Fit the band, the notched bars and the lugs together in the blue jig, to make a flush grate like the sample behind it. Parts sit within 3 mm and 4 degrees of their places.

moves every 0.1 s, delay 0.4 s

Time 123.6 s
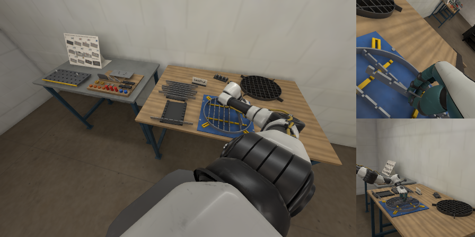C554 R615658381505600500598495483000t515540624i524554625m506554625r490543556l478542551e593593304 E462552

R500509497500501499500
R499508498
R498505498
hold
hold
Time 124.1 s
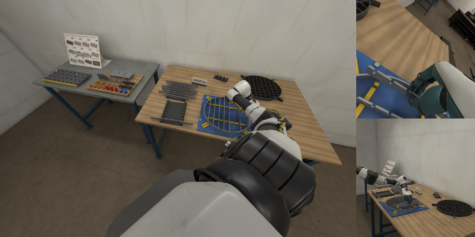C554 R624661381505600499596495472000t515540624i524554625m506554625r490543556l478542551e586597307 E462552

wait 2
R499498499500499501500
R499499499
R499500499501499501500
R498501499501499501500
R499502499501499501500
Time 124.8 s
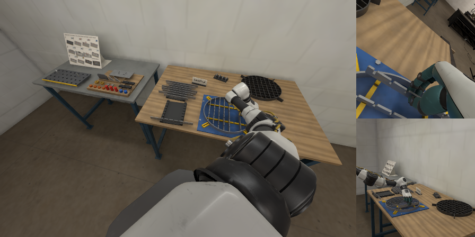C554 R624663381506600499596494472000t515540624i524554625m506554625r490543556l478542551e585599308 E462552

R499503498
R499504498
R498505498
R498505498
R498506498
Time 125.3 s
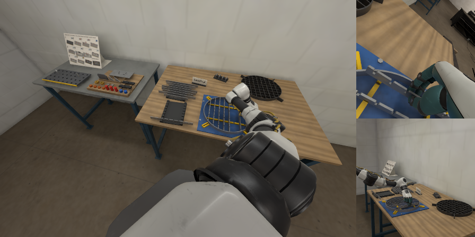C554 R624665381504600500596496474000t515540624i524554625m506554625r490543556l478542551e584600308 E462552

R499506498
R499505498
R499503498
R499502498
hold
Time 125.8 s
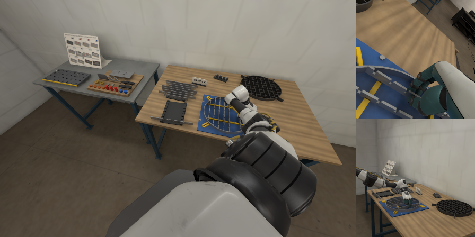C554 R624669381504600500596496474000t515540624i524554625m506554625r490543556l478542551e581602309 E462552

hold
hold
R498498498t501506498i499496499m500497499
Rt500501500i500499500m500499500
Rt500498500i500502500m500502500
